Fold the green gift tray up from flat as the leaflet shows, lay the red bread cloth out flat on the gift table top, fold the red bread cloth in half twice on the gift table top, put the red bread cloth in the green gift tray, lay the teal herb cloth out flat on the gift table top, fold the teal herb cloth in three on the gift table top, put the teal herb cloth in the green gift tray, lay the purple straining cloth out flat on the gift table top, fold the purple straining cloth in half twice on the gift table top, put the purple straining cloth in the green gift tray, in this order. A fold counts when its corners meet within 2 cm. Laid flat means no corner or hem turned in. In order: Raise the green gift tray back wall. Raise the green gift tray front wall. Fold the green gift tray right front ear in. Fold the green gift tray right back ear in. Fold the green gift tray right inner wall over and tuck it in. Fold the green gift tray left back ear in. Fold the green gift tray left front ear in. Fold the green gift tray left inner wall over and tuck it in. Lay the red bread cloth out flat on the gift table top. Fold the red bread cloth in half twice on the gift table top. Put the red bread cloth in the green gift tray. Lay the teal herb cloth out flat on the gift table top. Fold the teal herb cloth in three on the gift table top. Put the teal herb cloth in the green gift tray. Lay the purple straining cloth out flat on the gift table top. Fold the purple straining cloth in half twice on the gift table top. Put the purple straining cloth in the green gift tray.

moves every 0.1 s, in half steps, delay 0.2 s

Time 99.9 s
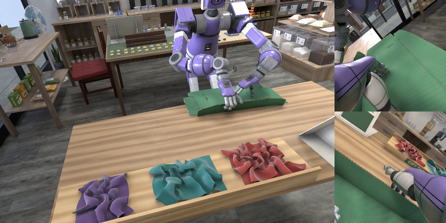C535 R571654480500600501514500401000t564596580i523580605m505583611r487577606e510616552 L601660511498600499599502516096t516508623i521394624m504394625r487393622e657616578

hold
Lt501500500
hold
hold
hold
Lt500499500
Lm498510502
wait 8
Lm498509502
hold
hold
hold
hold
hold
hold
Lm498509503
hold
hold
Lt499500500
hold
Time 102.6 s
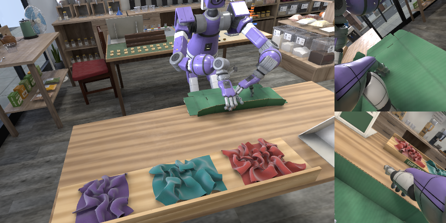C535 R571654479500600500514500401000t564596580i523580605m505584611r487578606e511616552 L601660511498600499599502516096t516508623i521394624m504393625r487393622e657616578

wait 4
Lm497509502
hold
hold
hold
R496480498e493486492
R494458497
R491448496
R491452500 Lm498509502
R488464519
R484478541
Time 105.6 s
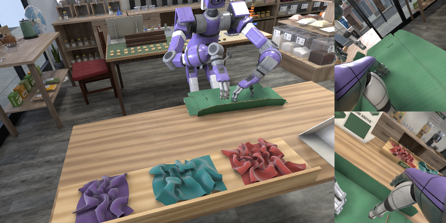C535 R565638491500600500514500401088t528500626i521602625m504604625r487601621e500613553 L601660511498600499599502516096t516509623i521394624m504394625r487393622e657616578

Rt497502500i500499500m500499500r500499500
R502500515493496500500t498505501i500495501m500495500r500496500
R500494541480492498500i500495501m500495500r500495500e457512522 Lm498509502
R498492561473488493500t500508501i500492501m500495500r500496500
R499492567470486492500t500507500i500493500m500494500r500495500
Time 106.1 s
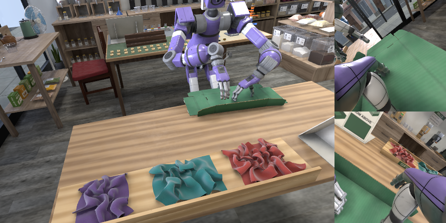C535 R565638492500600498515498401096t515490623i521603625m504605625r488604622e499614554 L601660511498600499599502516096t516509623i521394624m504394625r487393622e657616578

R501492566471486494500m500490500r500491500
R502492564471486494500t500505500i500496500m500489500r500490500
R499506567473486493500t500506500i500494500m500495500r500491500
R497524575473486490500t500507500i500494500m500495500r500496500e448524562
R495536581473488490500t500506500i500495500m500495500r500495500e447524572
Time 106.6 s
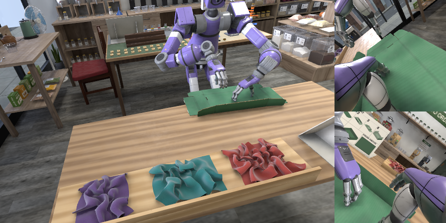C535 R566635507507596474525473407080t515499624i521594625m504594625r488595622e485619564 L601660511498600499599502516096t516509623i521394624m504394625r487393622e657616578

R495538584473490490500t500506500i500495500r500496500e451524576
R495540584475488489500t500505500i500494500m500495500r500495500
R495538581475488489500t500501500i500499500m500499500r500495500
R496538578473488490500t501513500i500493500m500496500r500495500
R495540581473490490500t500502500i500497500r500498500e469512580
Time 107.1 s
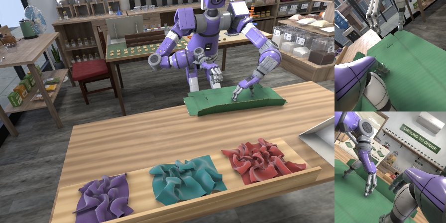C535 R565642530522584449531445422061t515509624i521585625m504585625r488585622e472626584 L601660511498600499599502516096t516509623i521394624m504394625r487393622e657616578

R498548561479492491500t500508500i500495500r500498500
R501560530484492493500t501522495i500486498m500491498
R502568508490494494500t500504500i500497500m500498500
R503570501490494494500t500493500i500503500
R502552492t499486502
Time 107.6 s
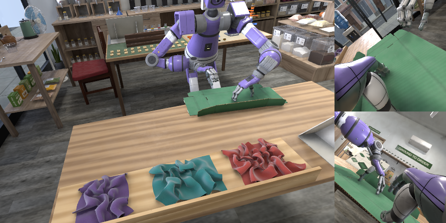C535 R565653547534569436532427439042t515521624i521576625m504580625r488580622e466629602 L601660511498600499599502516096t515509623i521394624m504394625r487393622e657616578

R501524478 Lm497509503
R504504468500500500500e507500480
R505500465
R503502473
hold
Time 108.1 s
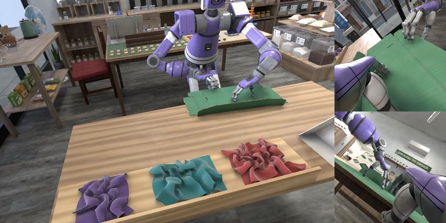C535 R565663544537564433531424444049t515515624i521579625m504579625r488580622e468632603 L601660511498600499599502516096t515508623i521394624m504393625r487393622e657616578

hold
Lt501500500
Lm498509502
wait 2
R501494490
R503486485
R503482489
